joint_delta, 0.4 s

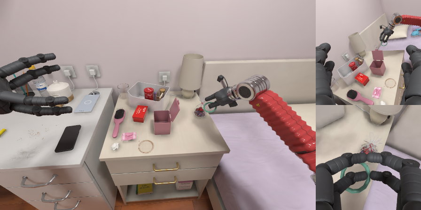R joints 51 43 -26 100 -136 73 -89, 702 -320 844, 71 13 -69, 37 -91 21, 0, tips 18 -8 130, 18 4 131, -18 9 131, -18 -9 131. L joints 31 41 18 130 -78 69 -129, 471 219 1078, 50 -86 -7, -81 -44 -39, 126, tips 18 74 147, 18 -74 147, -18 -74 147, -18 74 147. Torso joints 288. Camera 161 -6 1225, 81 -6 -59, -7 -100 0

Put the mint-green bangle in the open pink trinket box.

R630488465498549604451500t500502499i500498498m500495498r500505498 L499500500500500500499500
